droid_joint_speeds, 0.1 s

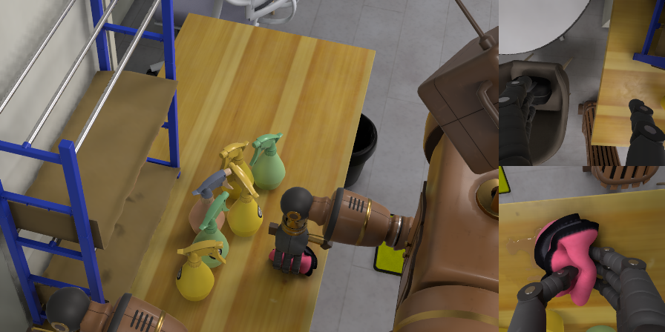R joints -9 2 104 2 -95 -89, 388 -252 25, 0 -1 -100, 0 100 -1, 13, tips 0 -13 143, 23 13 145, 0 18 147, -23 12 145. L joints 49 0 55 0 -104 90, 698 236 223, 0 0 -100, 0 -100 0, 126, tips 0 76 145, 23 -74 147, 0 -74 147, -23 -74 147. Torso joints 855. Camera 278 818 1640, 13 -63 -76, -97 -25 4

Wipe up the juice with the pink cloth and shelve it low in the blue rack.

[0.00, -0.19, 0.00, -0.18, 0.00, -0.04, 1.00, 0.000, 0.000, 0.000, 0.000, 0.000, 0.000, 0.000, 0.000, 0.000, 0.000, 0.000, 0.000, 0.00, 0.00, 0.00, 0.00, 0.00, 0.00, 0.00, 0.000, 0.000, 0.000, 0.000, 0.000, 0.000, 0.000, 0.000, 0.000, 0.000, 0.000, 0.000, 0.000]
